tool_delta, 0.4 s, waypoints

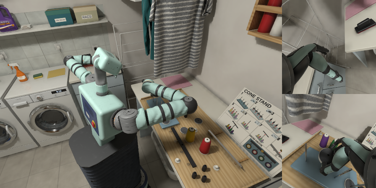R 80 697 909, -13 91 40, 95 0 31, 32, tips 13 9 93, 14 70 92, 5 37 53. L -244 702 1247, 0 100 0, -54 0 -84, 81, tips 13 10 103, 18 -89 104, 3 -90 105. Base. Camera 861, -3 60 80, 100 6 0

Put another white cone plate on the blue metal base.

R472500562500500500485t500517496i502483495m500500500 L500500500t500500500
